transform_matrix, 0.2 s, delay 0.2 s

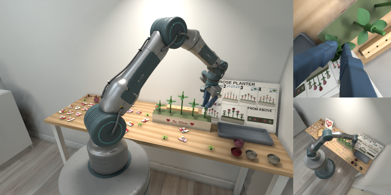R 525 -392 162, 14 9 -99, 83 53 17, 12. Base. Camera -380 -281 600, 87 25 -41, 27 -96 -2
matrix: -0.540 0.830 0.138 0.525 0.842 0.532 0.091 -0.392 0.002 0.165 -0.986 0.162; gripper: 0.012
base: 0.000 0.000 0.000

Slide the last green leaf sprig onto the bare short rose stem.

matrix: -0.540 0.837 0.085 0.528 0.841 0.537 0.061 -0.393 0.005 0.104 -0.995 0.127; gripper: 0.023
